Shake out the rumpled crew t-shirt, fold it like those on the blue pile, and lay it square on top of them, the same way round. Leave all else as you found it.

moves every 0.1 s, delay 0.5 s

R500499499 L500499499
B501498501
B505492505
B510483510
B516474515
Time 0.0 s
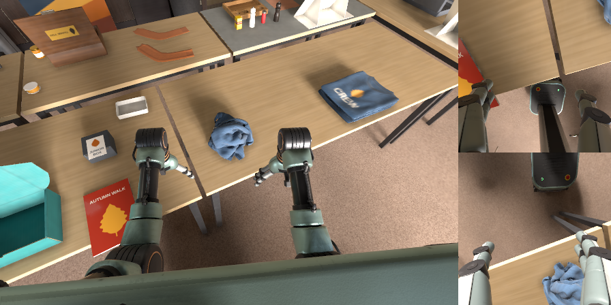C558 R542676331500600500400500492126t500425646i512574647m488574647e548630253 L446681336500600500600500508126t500575645i512426647m488426647e451627256 E495558

B521466520
B525459524
B528454527
B532449530
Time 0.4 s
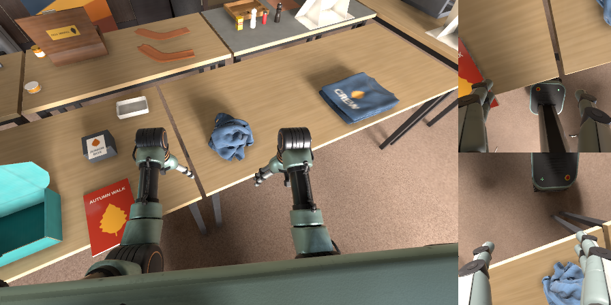C558 R543675332500600500400500492126t500425646i512574647m488574647e548630253 L447681336500600500600500508126t500575645i512426647m488426647e451627257 E495558

B534445533
B536441535
B537440536
B538441535
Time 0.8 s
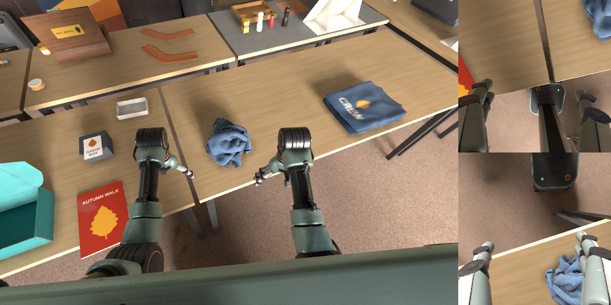C558 R542676332500600500400500492126t500425646i512574647m488574647e546630251 L446681336500600500600500508126t500575645i512426647m488426647e449627256 E495558

B537441535
B535444533
B533447532
B529453529
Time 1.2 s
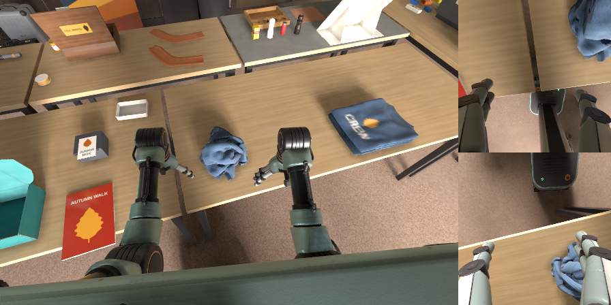C558 R542675332500600500400500492126t500425646i512574647m488574647e545630251 L446681336500600500600500508126t500575645i512426647m488426647e448627256 E495558

B525459525
B521465521
B517472516
B512480511
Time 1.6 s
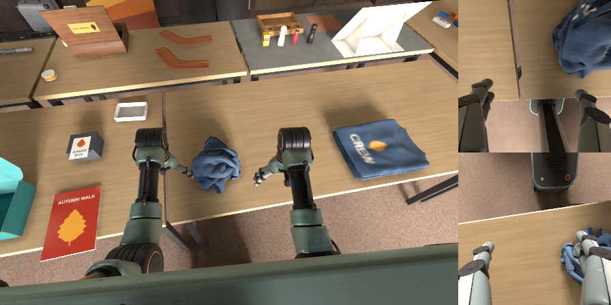C558 R542676331500600500400500492126t500425646i512574647m488574647e545630250 L446681336500600500600500508126t500575645i512426647m488426647e448627255 E495558

B506490506
hold
hold
hold
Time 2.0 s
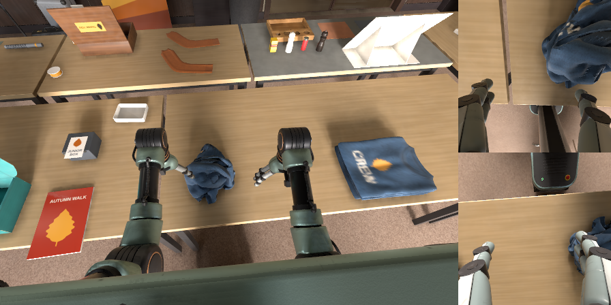C558 R542676331500600500400500492126t500425646i512574647m488574647e545630251 L446681335500600500600500508126t500575645i512426647m488426647e448627255 E495558

hold
hold
hold
hold
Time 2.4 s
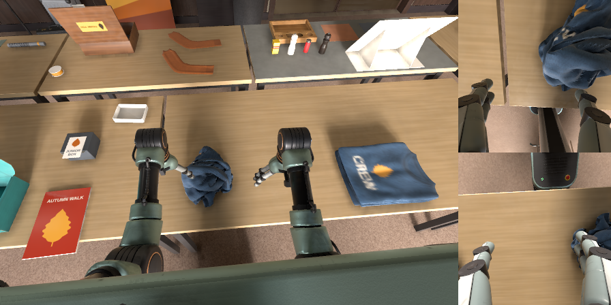C558 R541676331500600500400500492126t500425646i512574647m488574647e547630252 L446681335500600500600500508126t500575645i512426647m488426647e450627256 E495558

hold
hold
B500497500
B500487500
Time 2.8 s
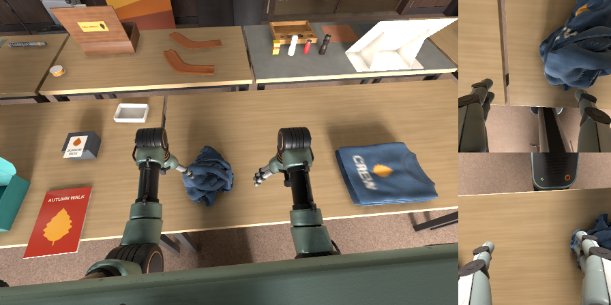C558 R542676332500600500400500492126t500425646i512574647m488574647e548630253 L446681336500600500600500508126t500575645i512426647m488426647e451627257 E495558

B500471500
B500457500
B500447500
B500442500
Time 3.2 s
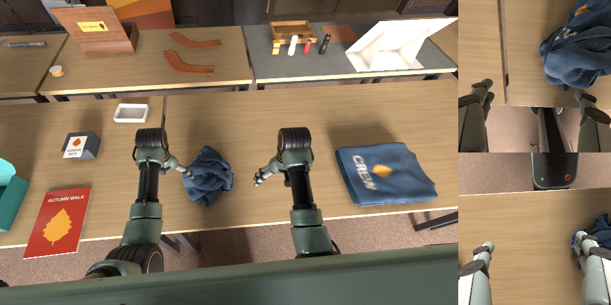C558 R542675332500600500400500492126t500425646i512574647m488574647e548630253 L446681336500600500600500508126t500575645i512426647m488426647e451627257 E495558

B500443500
B500452500
B500463500
B500478501
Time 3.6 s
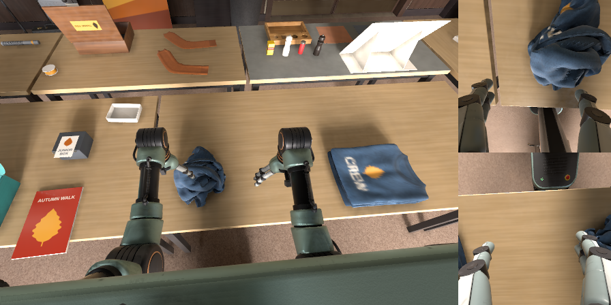C558 R543675332500600500400500492126t500425646i512574647m488574647e548630253 L448682336501600500600499508126t500575645i512426647m488426647e451627256 E495558

L495500499
hold
hold
hold
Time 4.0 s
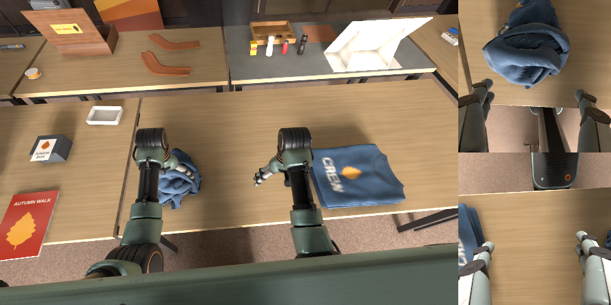C558 R541676331499600500400499492126t500425646i512574647m488574647e543630253 L445681336499600500600501508126t500575645i512426647m488426647e446627256 E495558

hold
hold
hold
hold
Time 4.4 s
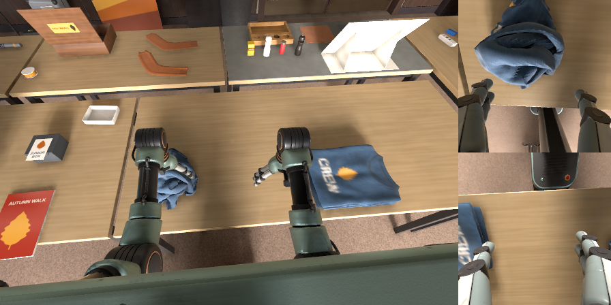C558 R541676331500600500400500492126t500425646i512574647m488574647e546630253 L445681336500600500600500508126t500575645i512426647m488426647e449627257 E495558

hold
hold
L497502485t500497500i500503500m500503500
L495506471t500491500i500509500m500509500
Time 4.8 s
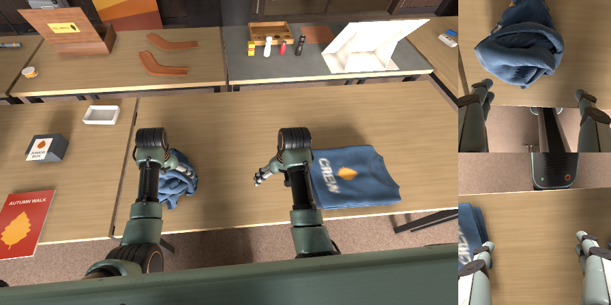C558 R542676331500600500400500492126t500425646i512574647m488574647e547630253 L446681336500600500600500508126t500575645i512426647m488426647e450627257 E495558

L493508467t500494502i500503501m500503501
L493509471t500489503i500508502m500508502
L494511478t500496499i500505499m500505499
L494513484500499500500t500493498i500509499m500509499
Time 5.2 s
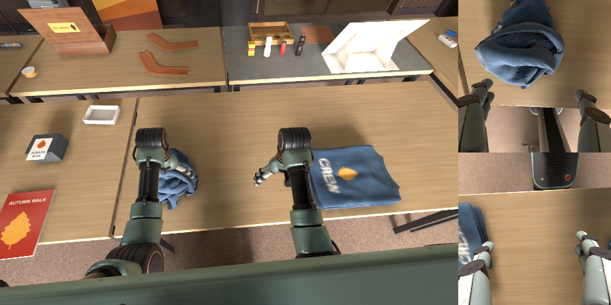C558 R542675331500600500400500492126t500425646i512574647m488574647e548630253 L446681336500600500600500508126t500575645i512426647m488426647e451627257 E495558

L495515490503496499500t500495498i500508499m500508499
L496516494507492498500t500493499i500510499m500510499
L497517496508491498500t500493500i500510500m500510500
L497519495508490498500t500493500i500507500m500507500
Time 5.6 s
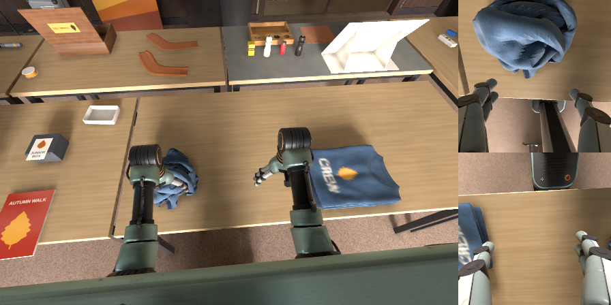C558 R542675332500600500400500492126t500425646i512574647m488574647e547630253 L443685324500600500600500508118t500567647i512432648m488432648e450630245 E495558

L497521496509490498500t500493500i500505500m500505500
L498522497509490498500t500493500i500505500m500505500
L498524497509490498500t500493500i500505500m500505500
L499523498508491498500t500492500i500505500m500505500
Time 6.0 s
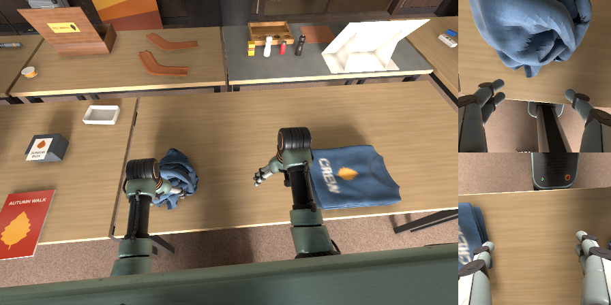C558 R542676332500600500400500492126t500425646i512574647m488574647e548630253 L441691320501600505599498514098t500558646i512444647m488444647e447631237 E495558

L500516497505495499500i500505500m500505500
Lt500500499i500504500m500504500
Lt500500499i500503500m500503500
Lt500497500i500502500m500502500
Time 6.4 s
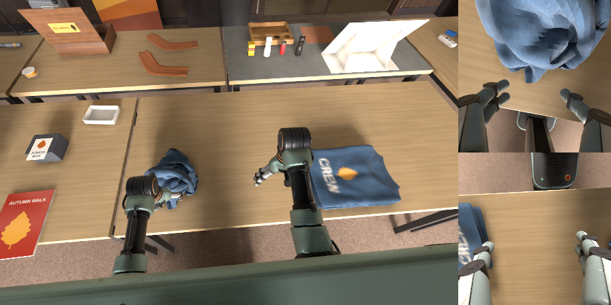C558 R542675332500600500400500492126t500425646i512574647m488574647e548630253 L440701319503598518595492529079t500549646i512452647m488452647e445632231 E495558

Lt500492500i500505500m500505500
Lt500498500i500502500m500502500
Lt500501500i500499500m500499500
Li500498500m500498500
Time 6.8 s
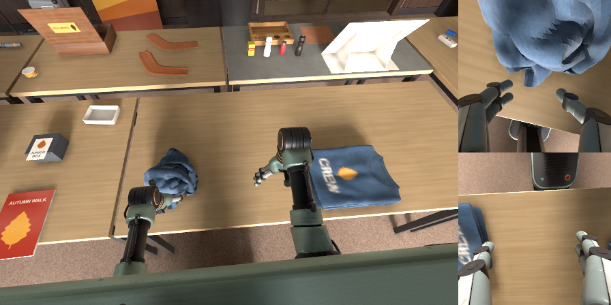C558 R542675332500600500400500492126t500425646i512574647m488574647e548630253 L440707319503597524593489535069t500543646i512457647m488457647e444632227 E495558

hold
hold
L499510502t500501500
L498521505
L497525506
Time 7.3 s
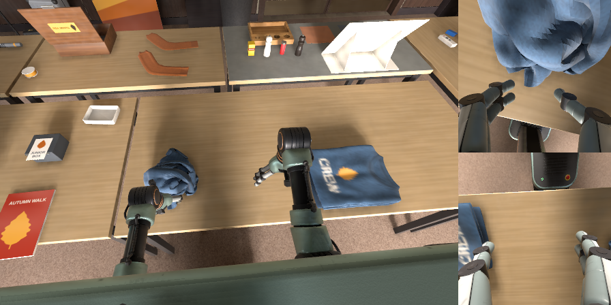C558 R542676332500600500400500492126t500425646i512574647m488574647e548630253 L440707319503597524593489535062t500540645i512460647m488460647e444632227 E495558

L497522506
L498517504
L499511502
L501511500t500498500i500502500m500501502
Lt500491500i500507500m500506502
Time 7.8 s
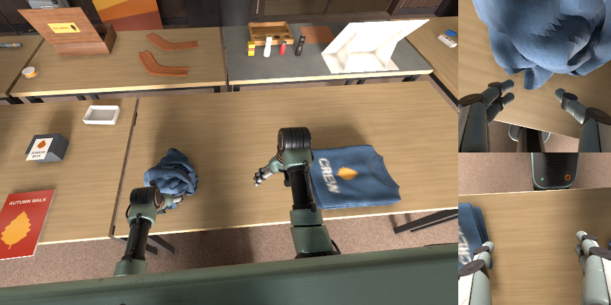C558 R542675332500600500400500492126t500425646i512574647m488574647e548630254 L440712320503597524593489535065t500542645i512459647m488459647e444632230 E495558

L501509500501500498500t500483498i500512499m500512501
L501509500t500479496i500516497m500516500
Lt500482496i500515497m500518500
Li500511498m500517500
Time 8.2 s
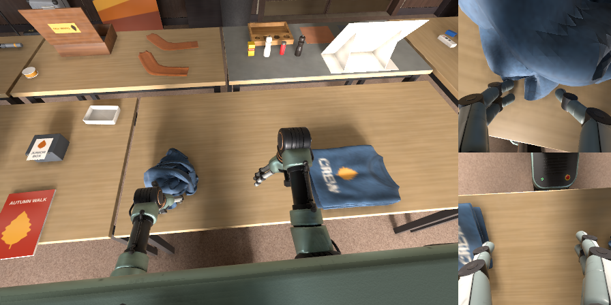C558 R542676332500600500400500492126t500425646i512574647m488574647e547630254 L438717322502597524593490535065t500542645i512459647m488461645e442632235 E495558

Lt500494499i500508499m500514501
Lt500500501i500503501m500508502
Lt500499501i500503501m500505503
Lt500501501i500501501
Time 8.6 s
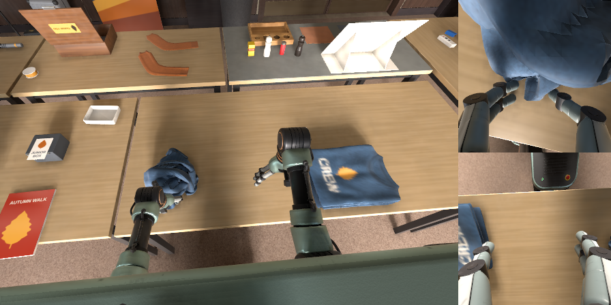C558 R542676332500600500400500492126t500425646i512574647m488574647e547630255 L438718323500597523593492535048t500530644i512467646m488463643e443632236 E495558

Lt500494499i500506499m500505502
Lt500490497i500508498m500508500
Lt500484494i500513496m500513498
Lt500484493i500514495m500513498
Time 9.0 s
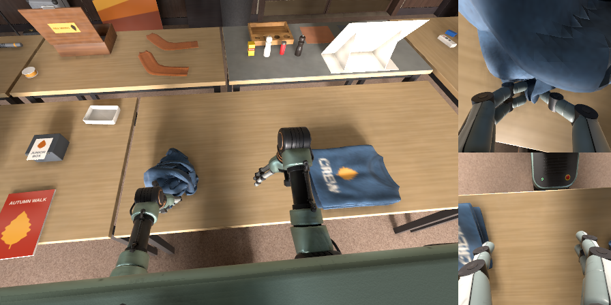C558 R542676332500600500400500492126t500425646i512574647m488574647e548630254 L438719323501597524593490535018t500516641i512481644m488481642e443632236 E495558

Lt500485493i500513495m500512498
hold
Lt500485493i500512496m500512497
Lt500484492i500513495
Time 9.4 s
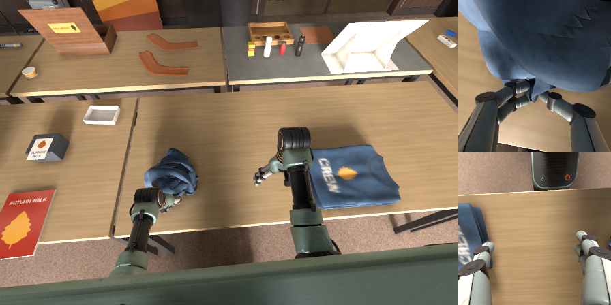C558 R542675332500600500400500492126t500425646i512574647m488574647e548630254 L438719323502597524593490535013t500514642i512484644m488485642e442632236 E495558

Lm500513496
Lt500483491i500514494
hold
hold
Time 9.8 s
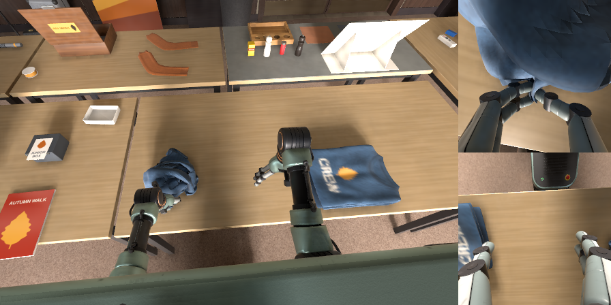C558 R542675332500600500400500492126t500425646i512574647m488574647e548630254 L438719323502597525593489535001t500509641i512490643m488491642e442632235 E495558

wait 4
L502497499
L502490500
L501483502i500514494m500514495
L500478502t500487494i500510496m500511496
L500476504t500493497i500505498m500506498
L500475505t500495498i500503499m500504499
L499473506504502500500t500494498i500504499
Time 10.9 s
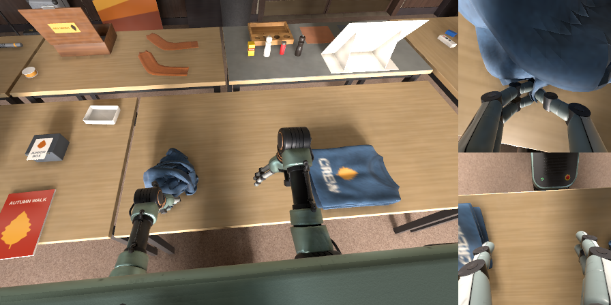C558 R542675332500600500400500492126t500425646i512574647m488574647e548630254 L439718323502597524593489535000t500508642i512491644m488491643e442632235 E495558

L499471507507505500500
L500468508509506501500
L501466510509506501500i500506498m500505498
L502463511509506501500t500493497
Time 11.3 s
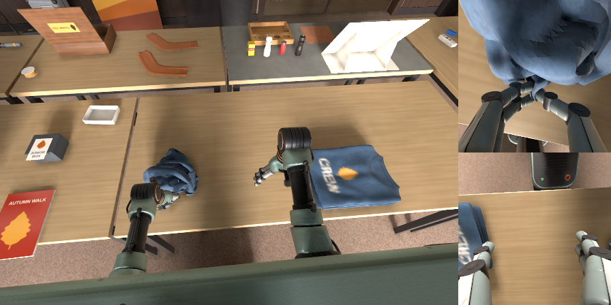C558 R542675332500600500400500492126t500425646i512574647m488574647e548630253 L439710324502597525593489535001t500509642i512491644m488492644e443632233 E495558

L502460513509506501500
L502460515509505500500
L502457517509505500500
L503456517509506501500m500505499
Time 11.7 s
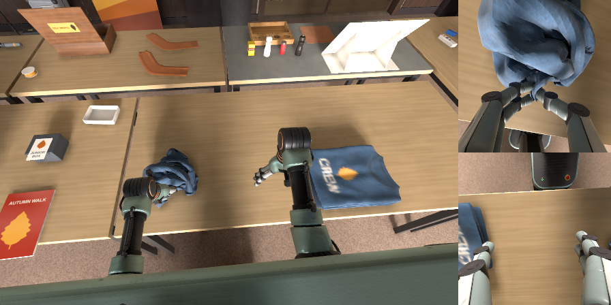C558 R542675332500600500400500492126t500425646i512574647m488574647e548630253 L439698327504594533595487529002t500510643i512490645m488491644e443632230 E495558

L504454517509506501500
L504454516509506501500
L504453516509506501500t500492497m500506498
L504453515509506500500
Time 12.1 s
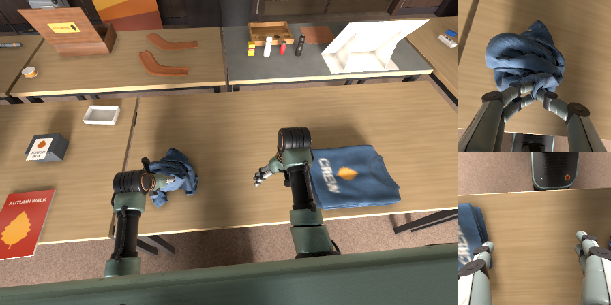C558 R542675332500600500400500492126t500425646i512574647m488574647e548630253 L439684333505590543597485520001t500510643i512491645m488491644e443632228 E495558

L504453515509506500500i500506498
L504454514509506501500
L504454513509505501500
L505453511509506500500t500491496
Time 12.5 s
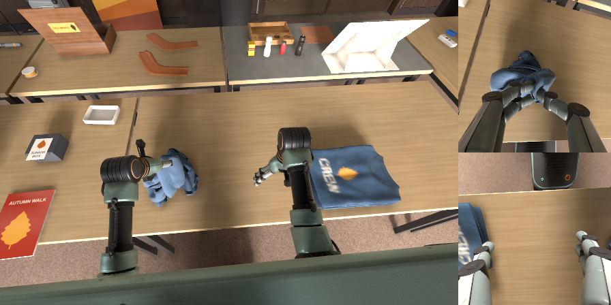C558 R542675332500600500400500492126t500425646i512574647m488574647e548630253 L441662341509583555598484508001t500510643i512491645m488492645e443632232 E495558

L505455509508506500500
L505456508509506501500
L505457506509505501500t500490496i500508498m500507498
L505458504509504500500t500487494i500510496m500509497
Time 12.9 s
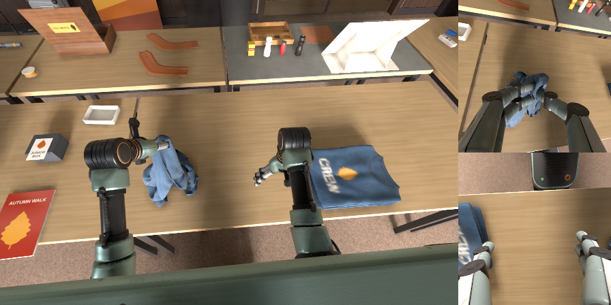C558 R542675332500600500400500492126t500425646i512574647m488574647e548630253 L443643348513575564599485497001t500510644i512491645m488492645e442631238 E495558

L505459502509503499500t500485492i500512495m500511495
L505460501508502498500t500482490i500514493m500514494
L505460501508502499500t500479489i500516493m500515493
L506459502508502499500t500477487i500518492m500517492
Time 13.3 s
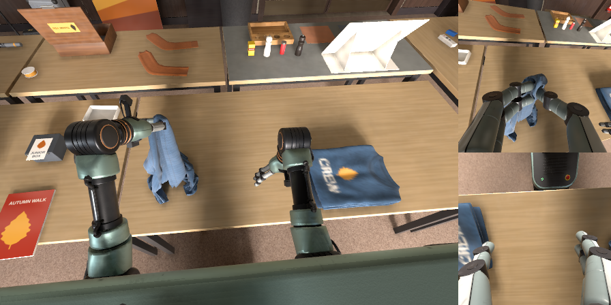C558 R542675332500600500400500492126t500425646i512574647m488574647e548630253 L444626353518568571598486489001t500510644i512491645m488492645e440630246 E495558

L506460502508502499500
L506460502508502498500
L506460501509502498500i500517491
L506460501509502499500
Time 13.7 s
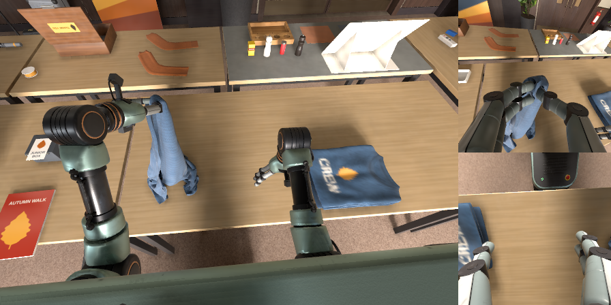C558 R542675332500600500400500492126t500425646i512574647m488574647e548630253 L447606355522557579597487481000t500509644i512492645m488493645e439629253 E495558

L506461501508502499500
L506460501508502499500
L506460501508502499500
L507460501509502499500
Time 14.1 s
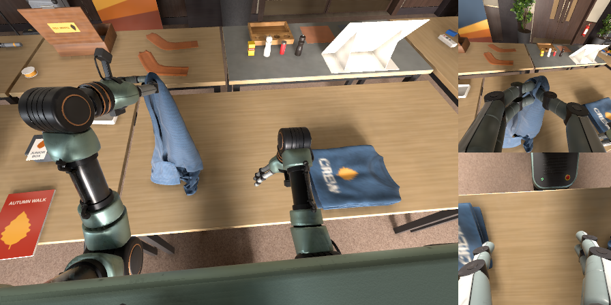C558 R542676331500600500400500492126t500425646i512574647m488574647e548630253 L449589356526548584597488477000t500509644i512492645m488493645e439626261 E495558

L507461501509502498500
L507461500508501498500
L506461500508501499500
L507462500508502499500
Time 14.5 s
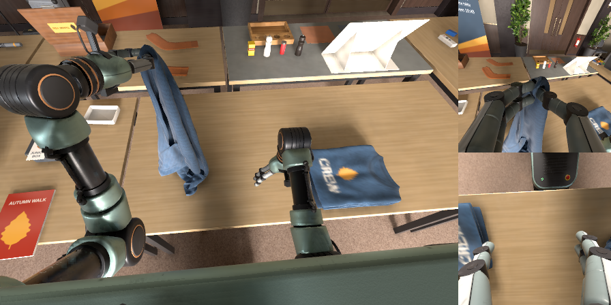C558 R542675331500600500400500492126t500425646i512574647m488574647e548630253 L452572357529537588596490473000t500509644i512492645m488493645e440621270 E495558

L507461501509502499500
L507462500509502499500
L507463500508502499500
L507462500508502498500
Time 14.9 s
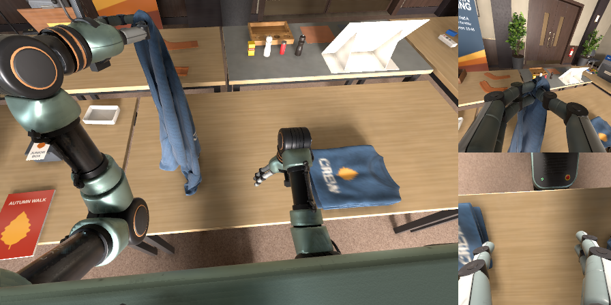C558 R542675331500600500400500492126t500425646i512574647m488574647e548630253 L455556358532525591595491470000t500509644i512492645m488493645e443615279 E495558

L507462500509502498500
L507463500509502499500
L507463499508502499500
L508463499508501499500
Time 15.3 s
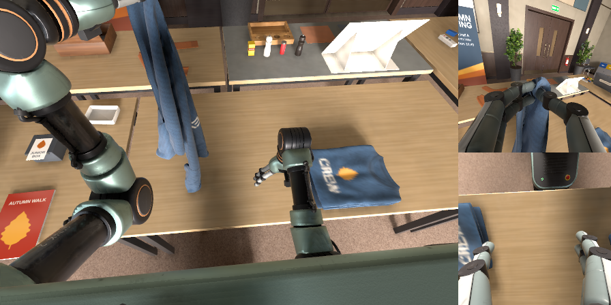C558 R542675331500600500400500492126t500425646i512574647m488574647e548630253 L457539359534514593594494466000t500509644i512492645m488493645e445608288 E495558

L508463499508501498500
L508464499508502498500
L507466499508502499500
L504478499506501500500
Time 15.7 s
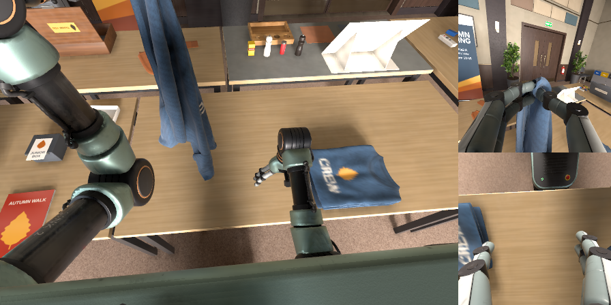C558 R542675331500600500400500492126t500425646i512574647m488574647e548630253 L460523360537502593593496463000t500509644i512492645m488493645e447600295 E495558

L501492498
hold
hold
hold
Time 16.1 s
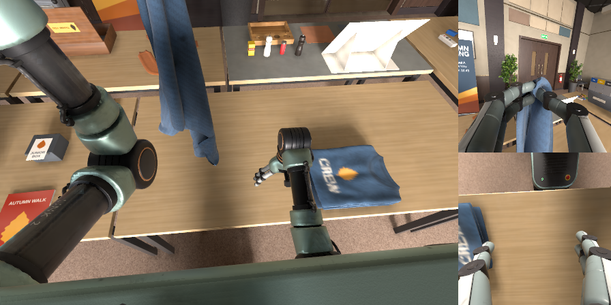C558 R542676331500600500400500492126t500425646i512574647m488574647e547630253 L464508360539491592592498461000t500509644i512492645m488493645e449591300 E495558

hold
L500499497
hold
hold
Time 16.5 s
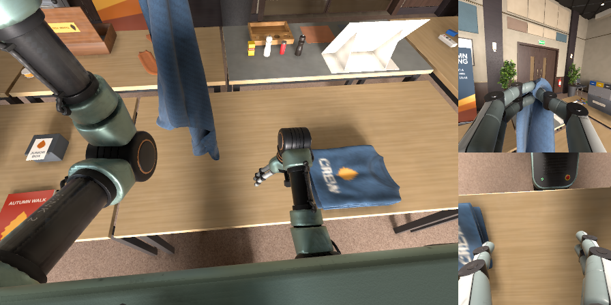C558 R542676331500600500400500492126t500425646i512574647m488574647e548630253 L465502361540487591592501460000t500509644i512492645m488493645e450588301 E495558

hold
hold
hold
hold
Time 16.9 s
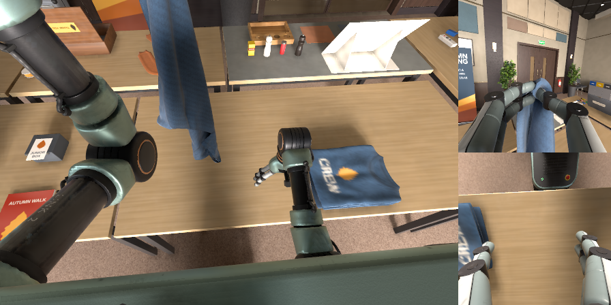C558 R542675331500600500400500492126t500425646i512574647m488574647e548630253 L465502360540487591592501460000t500509644i512492645m488493645e450589301 E495558

hold
hold
hold
hold
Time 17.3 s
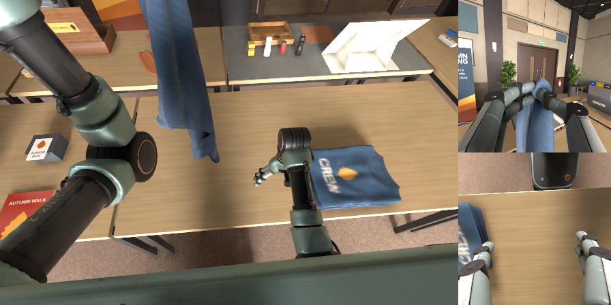C558 R542675331500600500400500492126t500425646i512574647m488574647e548630253 L465503360540487591592501460000t500509644i512492645m488493645e450589301 E495558

hold
hold
hold
hold
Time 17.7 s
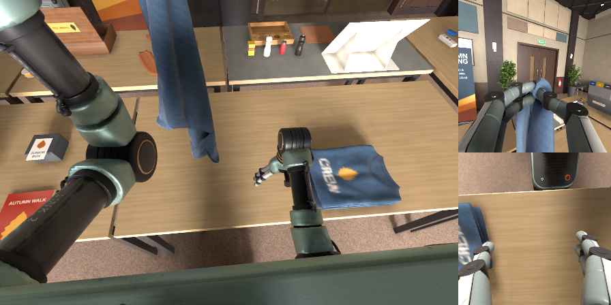C558 R542675331500600500400500492126t500425646i512574647m488574647e548630253 L465503360540487591592501460000t500509644i512492645m488493645e450589301 E495558

hold
E501498
E508481
E520452
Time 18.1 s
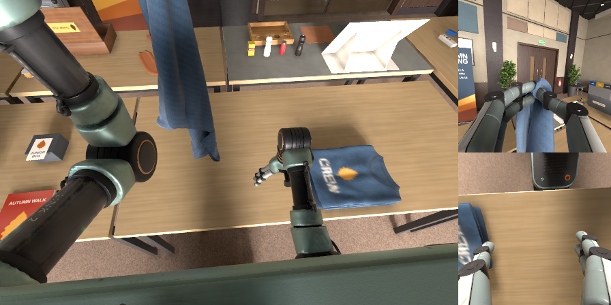C558 R542675331500600500400500492126t500425646i512574647m488574647e548630253 L465503360540487591592501460000t500509644i512492645m488493645e450589301 E495558

E531423
E537408
E534416
E523444
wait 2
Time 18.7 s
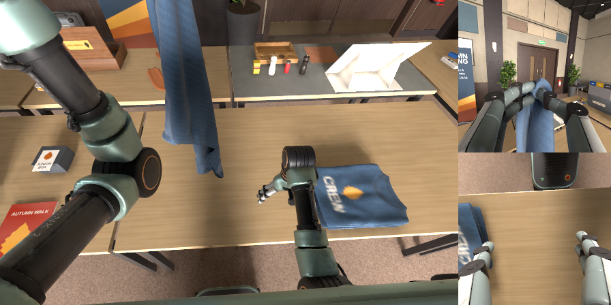C552 R546678328500600500400500496126t500425646i512574647m488574647e548632249 L470505360544487589590501456000t500509644i512492645m488493645e453591302 E498551

hold
hold
hold
hold
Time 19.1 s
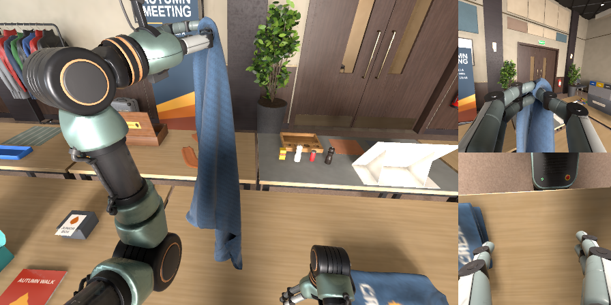C533 R559684318500600500400500509126t500425646i512574647m488574647e551639240 L488511360555487582583501444000t500509644i512492645m488493645e463597305 E505533

hold
R499493501503502507500
R499487504505504513500
R500484505506505516500
R500484505507505517500
R499485504507505517500
R498485505506505517500
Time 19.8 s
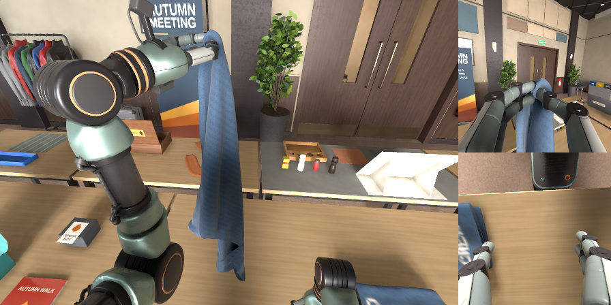C532 R559685318500600500401500510126t500425646i512574647m488574647e551639239 L489512360556487582583501444000t500509644i512492645m488493645e463598305 E506532

R498485505506504516500
R498484505507504517500
R498485505507505517500
R498485504506505516500
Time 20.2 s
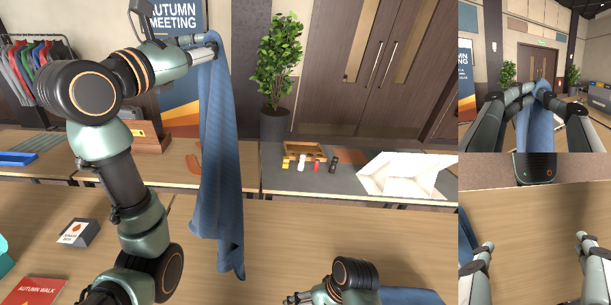C532 R559679320480597509404478516126t500425646i512574647m488574647e563640237 L489512360556487582583501444000t500509644i512492645m488493645e463598305 E506532

R497485504506505516500
R497485505507505517500
R497486505507505517500
R498485505507505516500
